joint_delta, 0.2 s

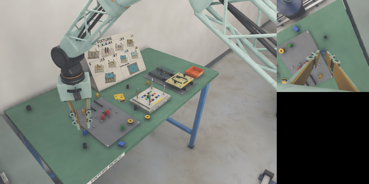R joints -14 51 83 -1 46 49, 905 220 75, 0 -1 -100, 56 83 -1, 30. Torso joints 155. Base. Camera 277 534 710, 55 -60 -57, -73 -68 1

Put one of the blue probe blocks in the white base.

R502502503509493495500 B500500500
